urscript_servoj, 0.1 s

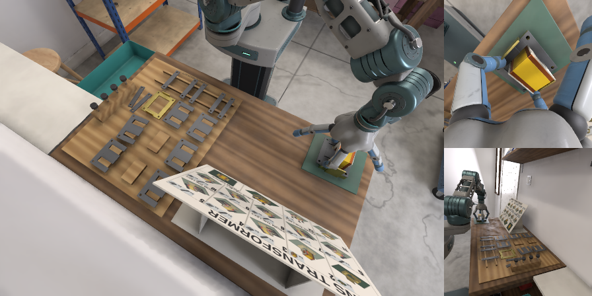R joints -9 -64 49 72 0 60 70, 368 488 51, 0 0 -100, 100 5 0, 72, tips 0 -45 158, 126 0 136, 0 46 158, -113 0 147. Torso joints 589. Base. Camera 758 335 617, -37 -21 -91, -51 86 1
servoj([-0.1491, -1.1225, 0.8477, 1.2567, 0.0032, 1.0401, 1.2235])
rq_move(141)
set_thumb([0.000, -0.045, 0.158])
set_index([0.126, 0.000, 0.136])
set_middle([0.000, 0.046, 0.158])
set_ring([-0.113, 0.000, 0.147])
set_torso([0.589])
set_base([0.000, 0.000, 0.0000])

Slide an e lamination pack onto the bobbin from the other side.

servoj([-0.1500, -1.1204, 0.8484, 1.2549, 0.0001, 1.0427, 1.2249])
rq_move(135)
set_thumb([0.000, -0.048, 0.158])
set_middle([0.000, 0.049, 0.158])
